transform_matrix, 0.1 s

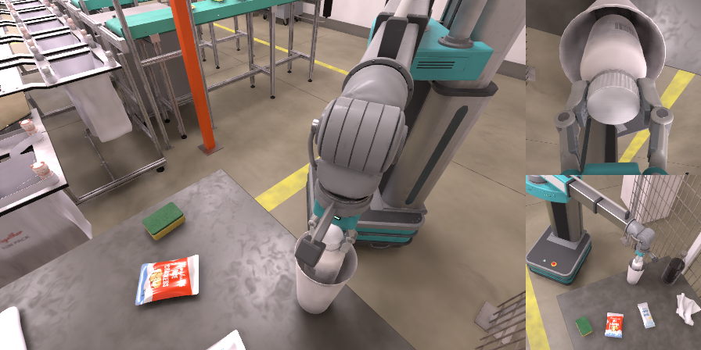R 354 788 239, 0 0 -100, 91 -42 0, 36. Camera 427 1008 593, 9 -70 -70, -100 -9 -3
matrix: 0.424 0.906 0.000 0.354 0.906 -0.424 0.003 0.788 0.002 -0.002 -1.000 0.239; gripper: 0.036

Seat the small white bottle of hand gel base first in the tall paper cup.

matrix: 0.424 0.906 -0.001 0.354 0.906 -0.424 0.003 0.788 0.002 -0.002 -1.000 0.211; gripper: 0.001
